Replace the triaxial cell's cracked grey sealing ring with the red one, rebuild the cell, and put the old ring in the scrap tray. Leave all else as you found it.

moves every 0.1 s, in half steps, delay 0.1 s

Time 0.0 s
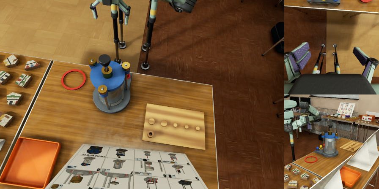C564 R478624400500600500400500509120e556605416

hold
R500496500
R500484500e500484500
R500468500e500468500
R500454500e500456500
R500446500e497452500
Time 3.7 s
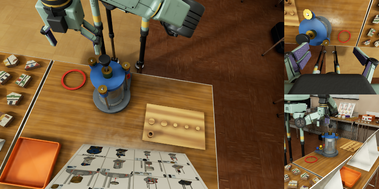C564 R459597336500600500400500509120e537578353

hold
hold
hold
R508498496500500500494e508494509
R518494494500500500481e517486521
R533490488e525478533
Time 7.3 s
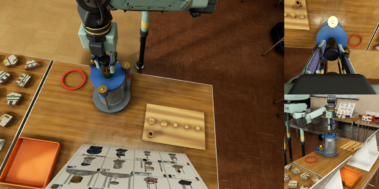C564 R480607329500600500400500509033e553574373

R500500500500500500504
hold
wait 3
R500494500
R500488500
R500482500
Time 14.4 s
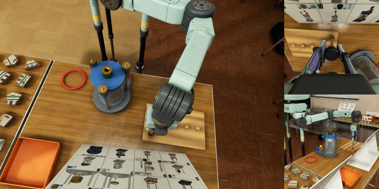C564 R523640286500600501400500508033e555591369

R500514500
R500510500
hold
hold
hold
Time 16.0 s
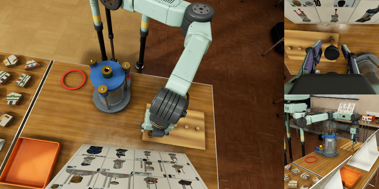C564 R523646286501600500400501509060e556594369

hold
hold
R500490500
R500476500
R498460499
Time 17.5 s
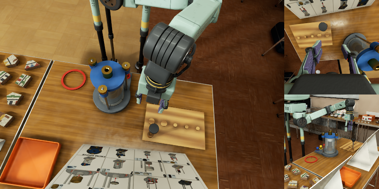C564 R516614300500600499403500525060e557579376

R464466574503522500503
R459482574504522501500
R453496575502522501496
R454504574502520501500
R457506570502518501493
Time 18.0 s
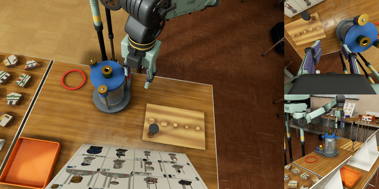C564 R505607321501600498411501545062e560577385

R460504563503518500500e505498517
R465502554503516500500
R475502541502510501500
R483502528502506501500
R492502514502504501500
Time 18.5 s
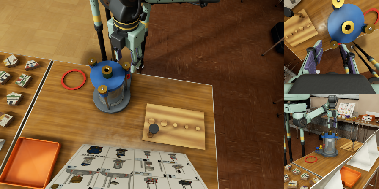C564 R497607334501600499417502556056e562577389

R496502505
hold
R500500500502500501500
hold
R500502500500500500496
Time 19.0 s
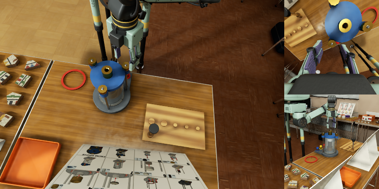C564 R496608336500600500418500557056e562577389

R500510500
R500518500500500500492
R499528502
R499536502500500500496
R499532502
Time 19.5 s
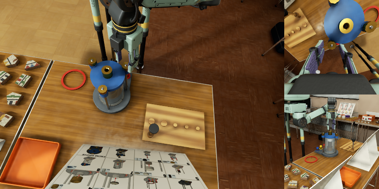C564 R496612336500600500418500557046e563579389

R502524501
R502514501
hold
hold
hold
R500502500500500500492
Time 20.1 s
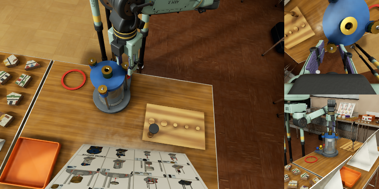C564 R496617337500600500418501557045e564582389

R500504500500500500476
hold
hold
hold
hold
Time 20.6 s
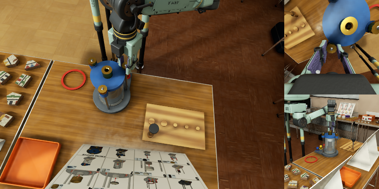C564 R496617337500600500418501557028e564583389

hold
hold
R500500500500500500490
hold
hold
hold
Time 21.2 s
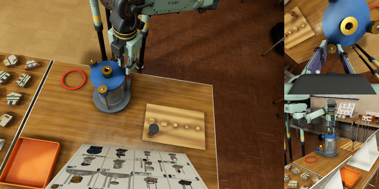C564 R496617337500600500418500557028e564583389

hold
R500500500500486500500e500486510
R500500500500470500500
R502500501500450500500
R502500501500434500500
R502500504500426500500
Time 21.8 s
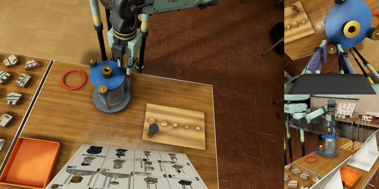C564 R495617336500600499409500541028e563579391

R502500504500422500500e492456527
R502500504502426501500
R502500504502426501500
R500500503502426501500e497488508
R500500503502428501500
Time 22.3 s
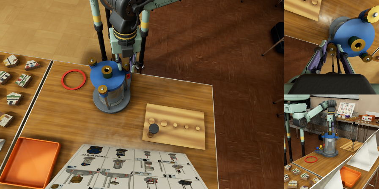C564 R496617336500600499403500476028e561569397

R500500503500428500500e500498503
R500500503500428500500e503502500
R500500503502440501500
R500500503502458501500e502502501
R499500502500476500500
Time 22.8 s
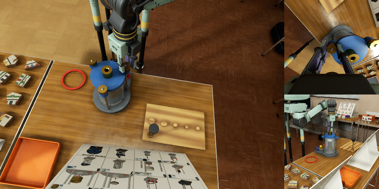C564 R496617336501600500431500427028e561568397

hold
hold
hold
R499500502500484503500
R498500503499464502500e504508498
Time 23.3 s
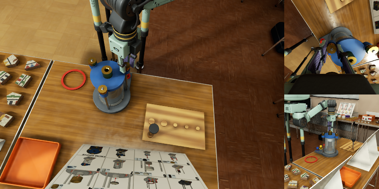C564 R496617336501600500443500418028e561568397

R498498503500442500500e502506497
R498498503500426500500e502506497
R498498503499416502500e500498503
R496498502499414502500e500502500
R496498502499414502500e498498503
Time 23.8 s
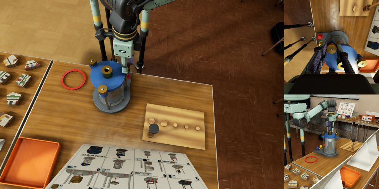C564 R496617336501600500493500400028e561568397

R496498502499414502500e500502503
R496496502499416502500e502500501
R497496500499414502500e505510497
R497496500499414502500e500500503
R497496500499418502500e503504500
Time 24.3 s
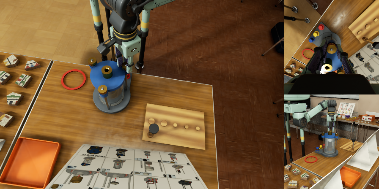C564 R496617336501600500564500423028e561569397

R497496500497432500500e502500501
R497496500497452500500
R497496500499472502500
hold
hold
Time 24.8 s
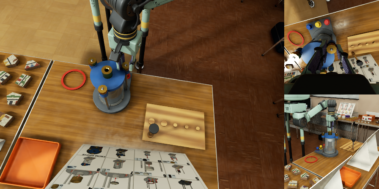C564 R496617336500600500594500465028e561568398

R497496500500482500500e500500500
R497494500500460500500e504508495
R497494500499438502500e502508497
R499494502497420500500e501502498
R499494502498408499500e498494503
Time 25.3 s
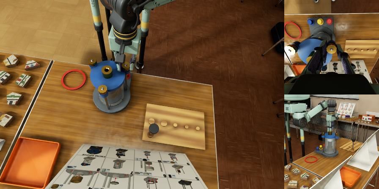C564 R496617337500600500600500491028e561569397

R499494502500406500500e498494503
R499494502500406500500e501504498
R500496500500410500500e501502498
R500496500500410500500e502504497
R500496500500410500500e498494503
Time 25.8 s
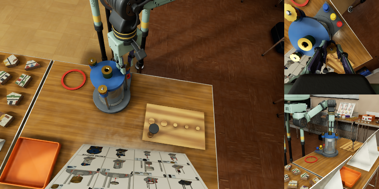C564 R496617336500600500574500567028e561569397

R500496500500410500500e500496503
R499496502500408500500e501502498
R500496503500408500500e502500501
R502494501500412500500e499496504
R502496501500426500500e502500501
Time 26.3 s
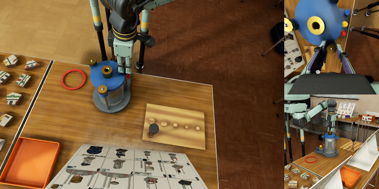C564 R495617336500600500501500600028e561568397

R500496503498446499500
R500496503498470499500e498494506
hold
hold
hold
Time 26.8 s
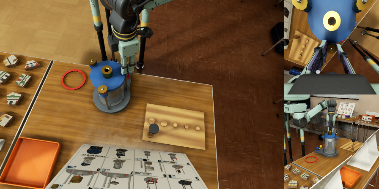C564 R495617336500600500460500592028e561568398

R500498503500502500515
R502500501500504500500
R502500501498522499500
R502500501498546499500
R502500501500576500500
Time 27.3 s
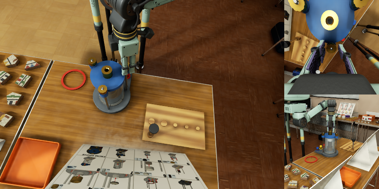C564 R496617337500600500470501595043e561569397

R500500500500598500500
R500502500500608500500e506532479
R500502500501610498500e502504494
R500500500501608498500e500500497
R500500500500610500500e500498500
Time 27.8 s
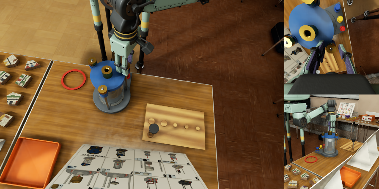C564 R496617337500600500556500583043e563576393

R500500500500610500500e501506498
R500498500498610499500e501502498
R500500500500610500500e498502499
R501500498500608500500e499496502
R500500500500608500500e499498502
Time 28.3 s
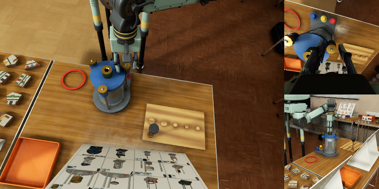C564 R496617337500600500600500500043e563577393

R498500499500610500500e499496502
R498500499500610500500e501506496
R500500500500610500500e501502498
R500500500500610500500e499494504
R500500500500612500500e499498502
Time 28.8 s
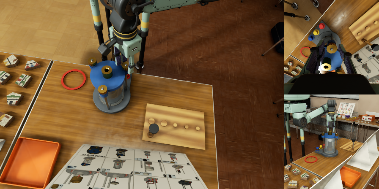C564 R496617336500600500554500416043e563577392

R500500500500610500500e500500500
R500500500500610500500e501504496
R502500501500610500500e500500500
R502498501500610500500e499494504
R500498500500612500500e499498502
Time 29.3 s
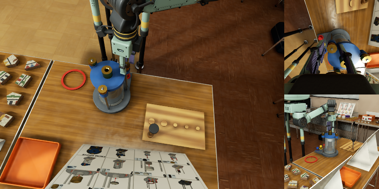C564 R496617337500600500459500409043e563577393

R499500502500608500500e500502497
R500502500500610500500e500502497
R500500500498608499500e499498502
R500500500498610499500e499496502
R500500500500608500500e499508494
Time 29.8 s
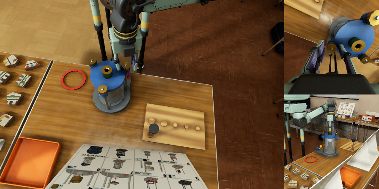C564 R496617337500600500403500474043e563577393

R500500500501610498500e501508493
R500500500501606498500e501522486
R500498500500588500500
R500500500500564500500
R500502500500536500500
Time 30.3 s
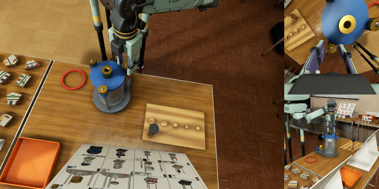C564 R496617337500600500425500566043e564581390

hold
hold
R500500500500498500478
hold
R500500500500500500500
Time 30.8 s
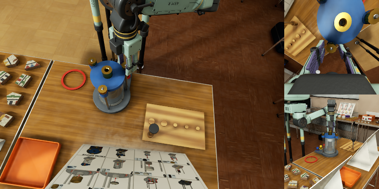C564 R496617337500600500431500573041e564584389

hold
hold
hold
hold
hold
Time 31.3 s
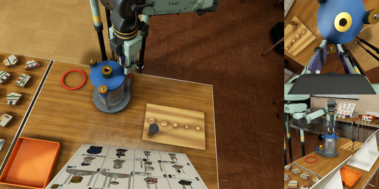C564 R496617337500600500432500573028e564584389

R500500500500500500490
hold
hold
hold
hold
R500500500500480500500
